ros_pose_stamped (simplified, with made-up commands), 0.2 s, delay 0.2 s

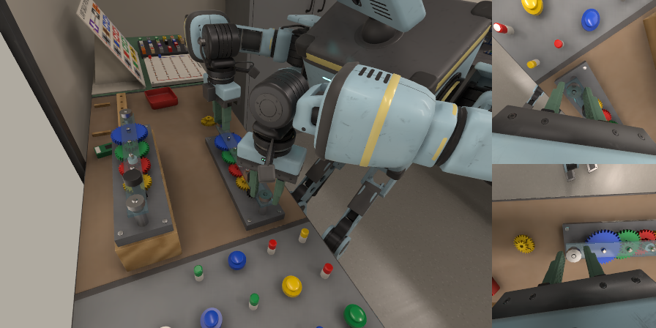R 430 -203 80, 0 0 -100, 11 99 0, 36. L 512 65 79, 0 0 -100, 45 -90 0, 36. Base. Camera 771 291 458, -50 -56 -66, -77 63 5
right_pose: {position: {x: 0.4296, y: -0.2033, z: 0.0800}, orientation: {x: 0.056, y: 0.998, z: 0.000, w: 0.001}}
right_gripper: {position: 0.0363}
left_pose: {position: {x: 0.5117, y: 0.0647, z: 0.0792}, orientation: {x: -0.973, y: -0.229, z: -0.002, w: 0.002}}
left_gripper: {position: 0.0361}
base: {forward: 0.0000, left: 0.0000, turn_left: 0.000}

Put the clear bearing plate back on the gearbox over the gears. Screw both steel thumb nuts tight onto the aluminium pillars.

right_pose: {position: {x: 0.4297, y: -0.2033, z: 0.0794}, orientation: {x: -0.376, y: 0.927, z: -0.001, w: 0.000}}
right_gripper: {position: 0.0143}
left_pose: {position: {x: 0.5121, y: 0.0645, z: 0.0789}, orientation: {x: -0.782, y: -0.623, z: -0.001, w: 0.000}}
left_gripper: {position: 0.0141}
